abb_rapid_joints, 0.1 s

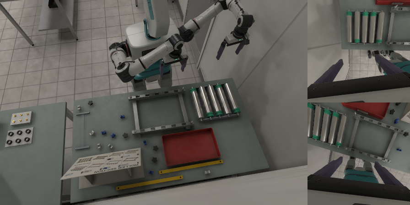R joints 115 3 -71 94 -62 107 -80, 301 46 1178, 0 0 -100, -2 -100 0, 128. L joints 16 121 9 105 127 -104 19, 303 428 1196, 0 0 -100, 0 -100 0, 128. Torso joints 380. Base. Camera 900 -272 2127, -41 13 -90, 32 95 -1
T_ROB_R: MoveAbsJ [115.2,3.1,-71.1,93.8,-62.3,106.6,-80.0], vmax, fine, tool0;
T_ROB_R: g_MoveTo 128.0;
T_ROB_L: MoveAbsJ [15.5,121.3,9.3,105.4,127.4,-104.5,18.6], vmax, fine, tool0;
T_ROB_L: g_MoveTo 128.0;
Set_torso [380.0];
Set_base [0.0,0.0,0.0];

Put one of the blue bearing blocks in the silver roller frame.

T_ROB_R: MoveAbsJ [117.5,10.7,-77.0,101.2,-59.4,100.9,-74.4], vmax, fine, tool0;
T_ROB_R: g_MoveTo 114.8;
T_ROB_L: MoveAbsJ [15.4,121.4,9.4,105.4,127.5,-104.5,18.6], vmax, fine, tool0;
